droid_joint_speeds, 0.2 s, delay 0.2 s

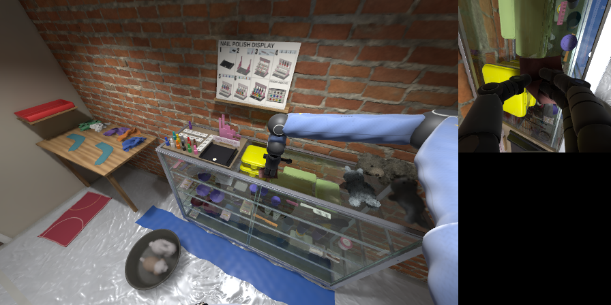R joints 89 43 -99 117 -85 -29 8, 750 -247 1131, 37 -16 -91, -84 37 -41, 14, tips 0 -18 176, 15 18 179, -15 21 180. Torso joints 946. Base. Head 0 40. Camera 142 -7 1771, 76 0 -65, 0 -100 0

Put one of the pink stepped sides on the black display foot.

[0.29, 0.05, -0.01, -0.36, 0.04, 0.77, -0.39, 0.85, 0.000, 0.000, 0.000, 0.000, -0.012, -0.003, 0.000, -0.069, -0.015, -0.013, 0.000, 0.000, 0.00, 0.00, 0.00]
